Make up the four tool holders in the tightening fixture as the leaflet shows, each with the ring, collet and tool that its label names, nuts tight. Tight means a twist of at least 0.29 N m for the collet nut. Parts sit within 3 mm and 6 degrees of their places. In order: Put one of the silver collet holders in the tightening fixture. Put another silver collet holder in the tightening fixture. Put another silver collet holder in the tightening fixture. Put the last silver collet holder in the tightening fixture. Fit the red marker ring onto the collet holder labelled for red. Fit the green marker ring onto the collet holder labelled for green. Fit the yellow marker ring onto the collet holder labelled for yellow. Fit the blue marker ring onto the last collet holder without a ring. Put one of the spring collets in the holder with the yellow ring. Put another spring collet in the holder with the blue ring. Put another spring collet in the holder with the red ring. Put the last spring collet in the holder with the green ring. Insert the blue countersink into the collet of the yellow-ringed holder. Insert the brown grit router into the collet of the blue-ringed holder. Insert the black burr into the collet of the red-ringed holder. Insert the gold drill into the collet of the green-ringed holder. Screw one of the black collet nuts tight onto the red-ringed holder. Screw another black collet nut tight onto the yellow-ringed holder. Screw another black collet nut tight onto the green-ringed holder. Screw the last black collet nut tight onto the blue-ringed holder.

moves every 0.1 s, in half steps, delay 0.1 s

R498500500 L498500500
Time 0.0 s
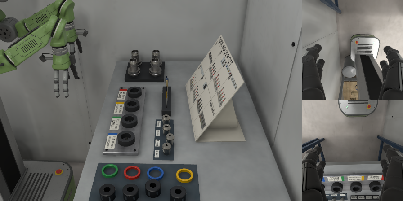C534 R408669539500600500506500600126t518426647i518574647m482574647r482426647e339633515 L400669606500600500493500400126t518574647i518426647m482426647r482574647e329634611

R498494500 L498494500
R498482500e500482500 L498482500e500482500
R498464498e500466500 L498464498e500466500
R498450498e502458500 L498450498e502458500
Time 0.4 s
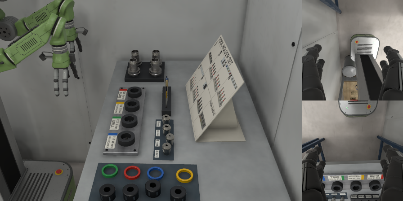C534 R408666539500600500506500600126t518426647i518574647m482574647r482426647e340632515 L400666606500600500493500400126t518574647i518426647m482426647r482574647e328632611

R498450500e502456502 L498448498e500456500
R498450500e502454500 L498452500e500456500
R498452500e500454500 L498452500e500456500
R500454498e500454500 L500454500e500456500
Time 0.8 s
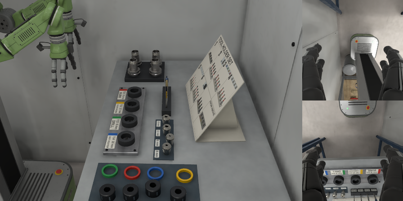C534 R407655539500600500506500600126t518426647i518574647m482574647r482426647e340622515 L400655606500600500493500400126t518574647i518426647m482426647r482574647e329622611

R498458500e498454500 L500458500e500456500
R498468500e498462498 L498468500e498464500
R498484500 L498482500
hold
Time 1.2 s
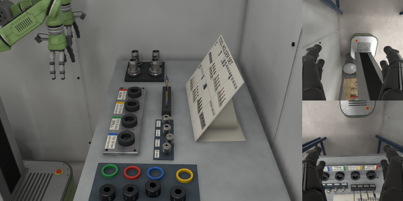C534 R407648539500600500506500600126t518426647i518574647m482574647r482426647e340613515 L400648606500600500493500400126t518574647i518426647m482426647r482574647e329613611

hold
hold
hold
B501498500
B506493501
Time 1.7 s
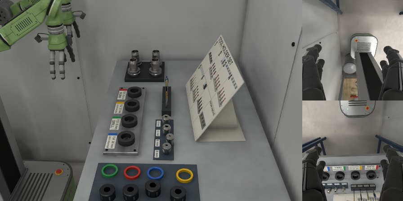C534 R408648539500600500506500600126t518426647i518574647m482574647r482426647e340612515 L400648606500600500493500400126t518574647i518426647m482426647r482574647e329613611

B514485503
B522476505
B529468506
B534461507
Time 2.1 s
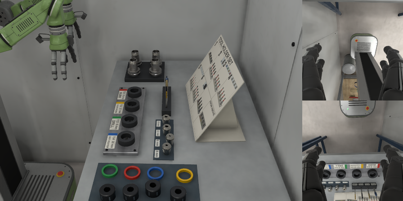C534 R411647535501600499506501600126t518426647i518574647m482574647r482426647e345612509 L403647602501600499494499400126t518574647i518426647m482426647r482574647e333613605

B539456509
B543452510
L498500500 B545450510
B545449509
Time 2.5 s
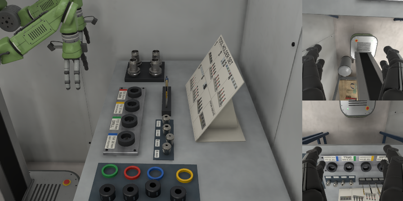C534 R430648514500600500503500600126t518426647i518574647m482574647r482426647e366612486 L421647581500600500497500400126t518574647i518426647m482426647r482574647e351613581

B544451509
B542453509
B538457509
B533463507
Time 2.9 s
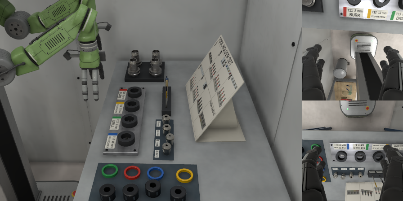C534 R447648498500600500500500600126t518426647i518574647m482574647r482426647e380612471 L436648564500600500499500400126t518574647i518426647m482426647r482574647e363613566

B527470506
B519478504
B512486503
hold
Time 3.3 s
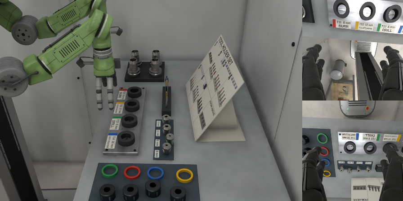C534 R460648485500600500499500600126t518426647i518574647m482574647r482426647e394612456 L447648551500600500501500400126t518574647i518426647m482426647r482574647e375613551

hold
hold
hold
hold
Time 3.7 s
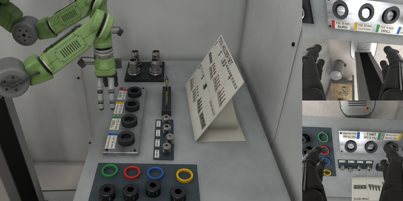C534 R459648486500600500498500600126t518426647i518574647m482574647r482426647e394612456 L447648552500600500501500400126t518574647i518426647m482426647r482574647e375613551

hold
hold
hold
hold
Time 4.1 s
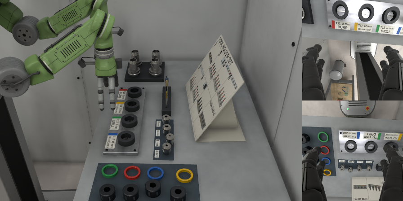C534 R460648485500600500498500600126t518426647i518574647m482574647r482426647e394612456 L447648551500600500501500400126t518574647i518426647m482426647r482574647e375613551

hold
R504504487t500503500i500497500m500497500r500503500 L509504507500486500500t500497500i500504500m500504500r500496500
R516510470t500509500i500491500m500491500r500509500 L526508515500468500500t500491500i500509500m500509500r500491500
R529520448500502500500t500512500i500488500m500488500r500512500 L546514524500446500500t500488500i500512500m500512500r500488500
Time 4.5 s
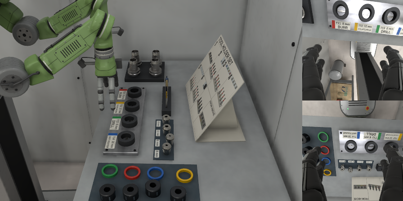C534 R461648484500600500498500600126t518428647i518572647m482572647r482428647e395613456 L449648552500600500508500400126t518572647i518429647m482429647r482571647e378614551

R539526428t500510500i500489500m500489500r500511500 L559520533500428500500t500490500i500511500m500511500r500489500
R541532412500502500500t500507500i500489500m500489500r500511500 L564524544500412498500t500493500i500511500m500511500r500489500
R539534402500504498500t500505500i500489500m500489500r500511500e517526488 L563526552502404498500t500494500i500511500m500511500r500489500e535522505
R533536397t500505500i500489500m500489500r500511500e507512493 L558526557502400500500t500495500i500511500m500511500r500489500e558516512
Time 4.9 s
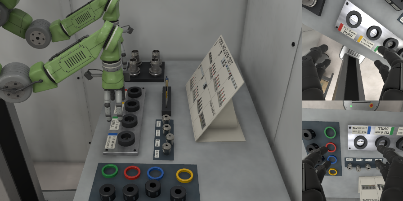C534 R468653470499600500499500600103t518440647i518559647m482559647r482441647e397617455 L459652559500600499552500415103t518560647i518441647m482441647r482559647e388617552

R524536392498502498500t500506500i500489500m500489500r500511500e503500492 L550524558502400500500t500494500i500511500m500511500r500489500e557514517
R518538391498502498500t500507500i500489500m500489500r500511500e503496490 L543524563502400498500t500493500i500511500m500511500r500489500e545506518
R513536389498504498500t500508500i500489500m500489500r500511500e503494490 L535526566502400498500t500492500i500511500m500511500r500489500e537504519
R505538388t500509500i500489500m500489500r500511500e503494490 L529528569502398498500t500491500i500512500m500512500r500488500e535516522
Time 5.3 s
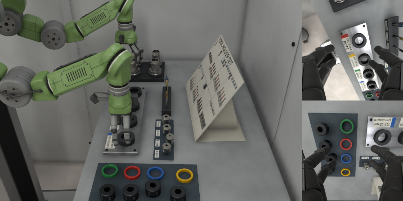C534 R474661448500600501501499600082t518448647i518545647m482545647r482455647e400618452 L471658571499600500596501471082t518552647i518455647m482455647r482545647e400619555

R499536389498502498500t500509500i500495500m500495500r500505500 L522528572502398498500t500491500i500512500m500512500r500488500
R492532396498502498500t500509500i500495500m500495500r500505500 L512526575502398498500t500491500i500512500m500512500r500488500
R488528409t500509500 L506526578502400498500t500491500i500505500m500505500r500495500
R487522431498502498500t500503500i500493499m500493499r500507499 L496526579502400500500t500488500i500504500m500504500r500496500
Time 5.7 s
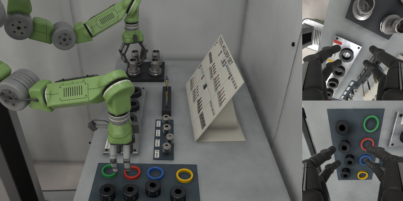C534 R474670423500600501504499600060t518460647i518536647m482536647r482464647e402619446 L476665588500600499586501552054t518540647i518470647m482470647r482530647e408624562

R490514453t500511498i500481496m500481496r500519496 L491526582502402500500t500495500
R493506475t500502499i500498499m500498499r500502499 L485524581502408500500t500493499i500513497m500513497r500486497
Rt500501500i500506501m500506501r500494501 L482522573502416500500t500497500i500501500m500501500r500499500
L481516557502434500500t500495499i500505499m500505499r500495499
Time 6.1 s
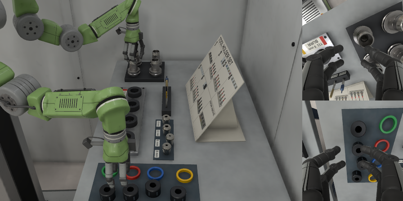C534 R473673414500600501504499600039t518468646i518524645m482524645r482476645e403620444 L475670603500600499540501592041t518532647i518474646m482474646r482526647e411628567

L485512540502456498500t500498500i500495501m500495501r500505501
Ri500502500m500502500r500498500 L491504521502478498500
L495500505500492500500
Lr500502500
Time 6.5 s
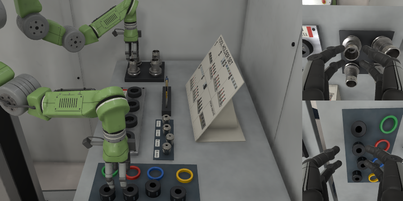C534 R473673415500600500504500600052t518466647i518534647m482534647r482466647e402620445 L472673613501600500505500600037t518527646i518475646m482475646r482525646e411630570

hold
hold
hold
R496498501
hold
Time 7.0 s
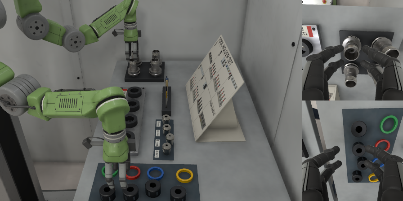C534 R473673414500600500504500600053t518466647i518534647m482534647r482466647e402620445 L472673613500600499504500600038t518527646i518473647m482473647r482527646e411630570

hold
hold
L499510496
L501522492t500498500i500503500m500503500r500497500
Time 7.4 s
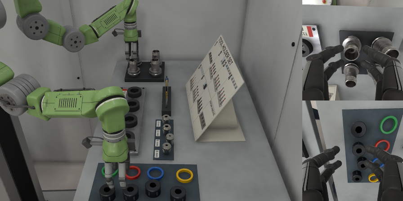C534 R473673414500600500504500600053t518466647i518534647m482534647r482466647e402620445 L472673612500600500505500600038t518527646i518473647m482473647r482527646e411630570

L499530494502500500500t500492500i500508500m500508500r500492500
L498530498t500488500i500511500m500511500r500489500
L498522498t500494498i500510497m500510497r500490497
Lt500499500i500501500m500501500r500499500
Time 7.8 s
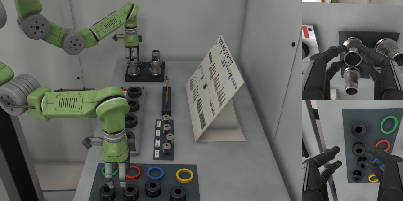C534 R473673414500600500504500600053t518466647i518534647m482534647r482466647e402620445 L473679612500600500505500600021t518518646i518481647m482481647r482519647e410633569

L498502498t500499500i500502500m500503500r500497500
Lt500488497i500515495m500516495r500483495
Lt500478490i500530485m500530485r500469485
Lt500475487i500535480m500536479r500463479
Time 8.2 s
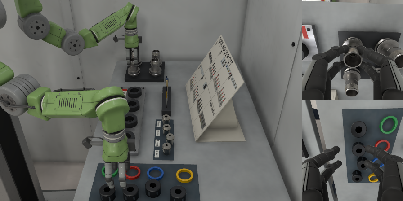C534 R473673415500600500504500600053t518466647i518534647m482534647r482466647e402620445 L473680612500600500505500600014t519515646i518485645m482484646r482517646e410633569

Lt500480490i500528485m500530484r500469484
Lt499487495i500520491m500521491r500479491
Lt499486494i500521490m500522490r500477489
Lt499485493i500523489m500524488r500475488
L496494501t499490496i500516494m500517493r500482493
L496478501i500515494m500516493r500483493
L498460500i500516493m500517493r500481492
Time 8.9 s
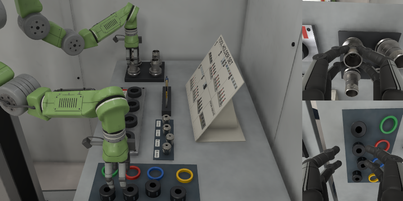C534 R473673415500600500504500600053t518466647i518534647m482534647r482466647e402620445 L473680612500600500505500600014t519515645i518486645m482485646r482517646e410633569

L500440498t499488495i500519491m500520491r500479491
L501426492t499486494i500521490m500521490r500478489
L504438467m500522490r500477489
Re502502500 L510458440m500521490r500478490e499478480
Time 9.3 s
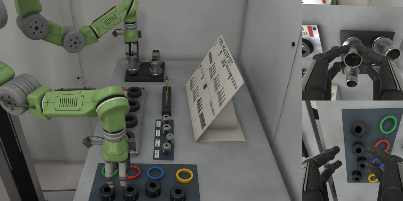C534 R473673415500600500504500600053t518466647i518534647m482534647r482466647e402620445 L473671611500600500505500600014t519515646i518485646m482484646r482517646e411630569

L514476411t499487495i500520491
L518482397i500519491r500479491
L517488389
L513490387498502500500t499488495i501518492m501519492r501480492
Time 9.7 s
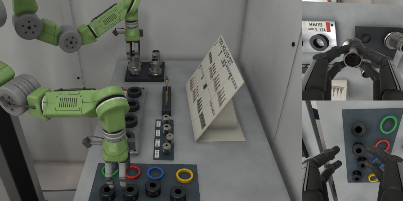C534 R473673415500600500504500600053t518466647i518534647m482534647r482466647e402621445 L476666595500600501505499600014t519515646i518485646m482484646r482517646e409628563

L509492388t499489495i501517492m501518492r501481492
L507492388t499490495i501516493m501517492r501482492
L505490388t499490496m501517493
L503492387i501515494m501516493r501483493
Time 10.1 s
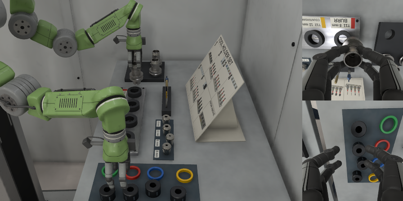C534 R473673415500600500504500600053t518466647i518534647m482534647r482466647e402621445 L478666571500600501505499600014t519515646i518485646m482484646r482517646e407629556

L501492387i501516493m501517493r501481492
L499490387
L497490387i501516493r501482492
L493492388
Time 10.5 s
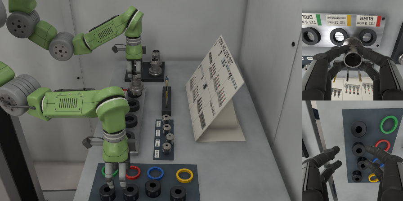C534 R473673414500600500504500600053t518466647i518534647m482534647r482466647e402621445 L479665548500600501505499600014t519515646i518485646m482484646r482517646e407630550

L491492388i501515494m501516493r501483493
L489492388
L487490389
L483492391
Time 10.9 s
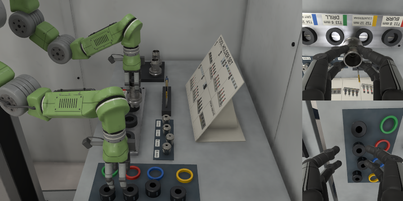C534 R473673414500600500504500600053t518466647i518534647m482534647r482466647e402621445 L478665524500600501505499600014t519515646i518485646m482484646r482517646e409630544

L481492391498502498500t499491496i501515494m501516494r501484493
R496498501 L480492392i501515494m501515494r501484493
L478492394i501514494m501515493r501483493
L479494402i501514494m501516493r501484493
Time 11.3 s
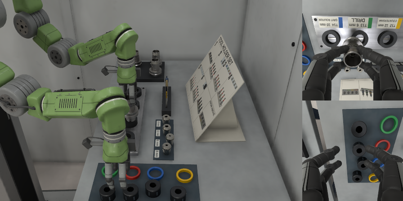C534 R473673414500600500504500600053t518466647i518534647m482534647r482466647e402621445 L474665500500600501506499600014t519515646i518485646m482484646r482517646e411630535

L482500426
L488506453
L493504479i501515494m501516493r501483493
hold
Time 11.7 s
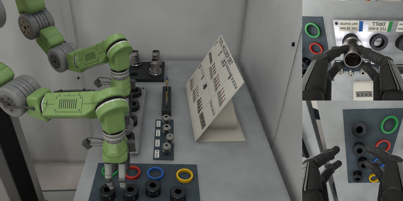C534 R473673414500600500504500600053t518466647i518534647m482534647r482466647e402621445 L471667484500600501506499600014t519515646i518485646m482484646r482517646e413631528

hold
Li501515494m501516493r501484493
Li501514494m501516493r501484493
Li501514494m501516493r501484493
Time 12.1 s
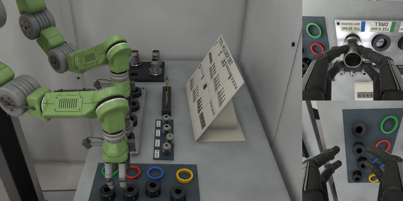C534 R473673414500600500504500600053t518466647i518534647m482534647r482466647e402621445 L471667483500600500506500600014t519515646i518485646m482484646r482517646e413632527

L498498500i501514494m501516493r501483493
L500508500i501515494m501516493r501483493
L502518502i501515494m501516493r501483493
L500522502500500500500i501515494m501516493r501483493
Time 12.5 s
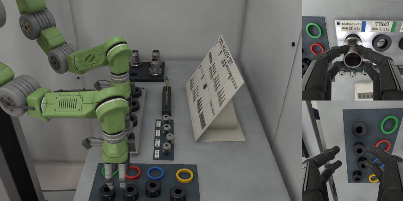C534 R473673414500600500504500600053t518466647i518534647m482534647r482466647e402621445 L471670482500600500506500600014t519515646i518485646m482484646r482517646e414633527

L498524502i501514494m501516493r501484493
L496524503i501514494m501516493r501484493
L498514500t499490496i501515494m501516493r501483493
L498502500i501515493m501516493r501483492
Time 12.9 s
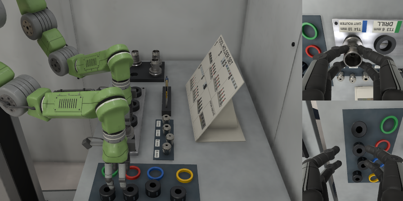C534 R473673414500600500504500600053t518466647i518534647m482534647r482466647e402621445 L471675483500600500506500600014t519516646i518485646m482484646r482517646e413635528

L496500503i501515493m501517493r501482492
Li501516494m501517493r501482493
Lt499489495i501516493m501517492r501481492
L498504502t499494498i501508497m501509497r501490497
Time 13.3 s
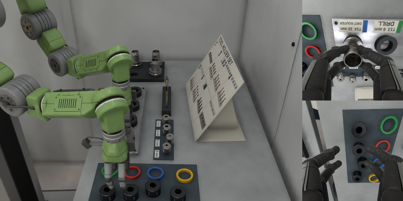C534 R473673414500600500504500600053t518466647i518534647m482534647r482466647e402621445 L471676483500600500506500600014t519515646i518485646m482484646r482517646e413635528

Lt500500501i500501500m500500501r500499500
L496502503t500501500i500499500m500499500r500501500
L496500503t500501500i500498500m500498500r500501500
Lt500502499i500498499m500498499r500501499
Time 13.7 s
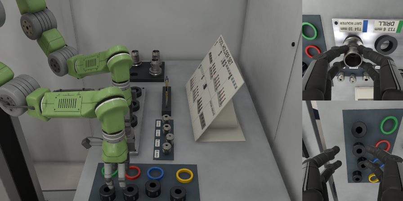C534 R472673414500600500504500600053t518466647i518534647m482534647r482466647e402621445 L471676483500600500506500600017t519517647i518484646m482483647r482519647e413635528

L498498502t500503500i500497500m500497500r500502500
L496488503t499509500i500490500m500490500r500509500
L496470503t499511500i500488501r500510500
L497456504t499505500i500494500m500495500r500505500
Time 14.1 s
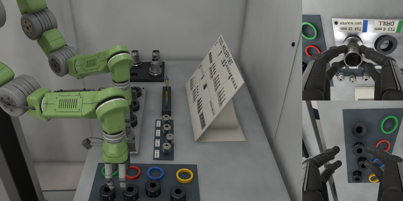C534 R473673414500600500504500600053t518466647i518534647m482534647r482466647e402621445 L472675483500600500506500600025t519521646i518480646m482479646r482522646e413635528

L501450508t500501500i500497500m500498500
L503458526
L511472555
L517488584
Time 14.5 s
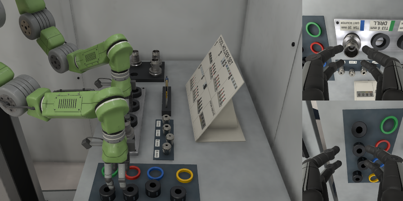C534 R473673414500600500504500600053t518466647i518534647m482534647r482466647e402621445 L472666485500600500506500600038t518527646i518473646m482473646r482527646e414631528

L522498608
L524502620
L525504624
L527506624
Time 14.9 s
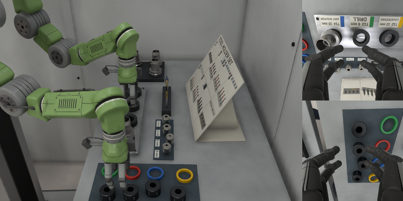C534 R473673414500600500504500600053t518466647i518534647m482534647r482466647e402621445 L477665505500600499506501600038t518527646i518473646m482473646r482527646e412630537

L526506622
L526506622502498500500
L527506624
L527506624
